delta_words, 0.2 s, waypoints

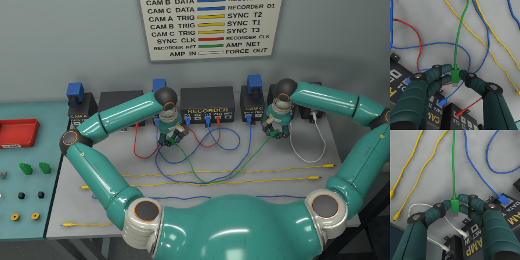R 254 1041 722, -1 100 1, -70 -1 71, 11, tips 0 -15 144, 12 13 146, -12 13 146. L -112 1041 697, 1 100 1, -71 1 -70, 12, tips 0 16 145, 12 -13 146, -12 -13 146. Base. Camera 1913, -2 81 58, 100 3 0

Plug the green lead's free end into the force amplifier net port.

R right 9 up 1 away 10 ccw 9 close 11t500509497i500493497m500493497 L right 43 up 1 away 14 cw 9 close 12t500494498i500505498m500505498 B500500500
